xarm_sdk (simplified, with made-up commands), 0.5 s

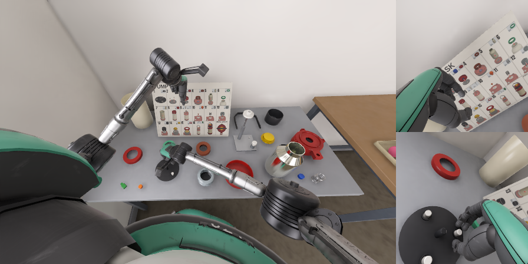R 340 273 725, 2 3 -100, 41 91 4, 24, tips 15 28 124, 24 66 125, 6 67 125, -10 41 65, -22 40 58. L 519 239 984, 0 -1 -100, -96 -27 1, 12, tips 15 -28 125, 15 -66 125, 6 -44 74, -10 -40 66, -22 -39 59. Base. Head 19 48. Camera 106 26 1343, 57 22 -79, 32 -95 -2
right.set_servo_cartesian([339.6, 273.2, 725.1, 177.9, 0.4, 156.1])
right.set_gripper_position(210)
right.move_thumb(14.6, 27.6, 124.0)
right.move_index(23.7, 66.0, 125.5)
right.move_middle(6.1, 66.5, 125.0)
right.move_ring(-10.1, 40.6, 64.5)
right.move_little(-21.6, 39.6, 58.4)
left.set_servo_cartesian([518.5, 239.4, 983.6, 179.6, -0.5, -74.2])
left.set_gripper_position(110)
left.move_thumb(15.0, -27.5, 124.5)
left.move_index(15.1, -66.3, 125.0)
left.move_middle(6.4, -43.6, 74.0)
left.move_ring(-10.1, -40.2, 65.8)
left.move_little(-21.7, -39.0, 59.3)
base.move(0.0, 0.0, 0.0)
head.move(18.9, 48.1)

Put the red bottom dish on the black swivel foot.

right.set_servo_cartesian([339.8, 273.4, 756.4, 177.9, 0.4, 156.0])
right.move_thumb(14.5, 27.4, 124.0)
right.move_index(23.6, 66.4, 125.5)
right.move_middle(6.1, 66.1, 125.0)
right.move_ring(-10.1, 40.6, 66.5)
right.move_little(-21.4, 39.5, 58.7)
left.set_servo_cartesian([518.6, 239.4, 983.5, 179.6, -0.5, -74.2])
left.set_gripper_position(107)
left.move_thumb(15.5, -28.0, 124.0)
left.move_index(14.9, -65.9, 125.0)
left.move_middle(6.3, -43.7, 74.3)
left.move_little(-21.5, -38.9, 59.4)
base.move(-0.1, 0.1, 0.0)
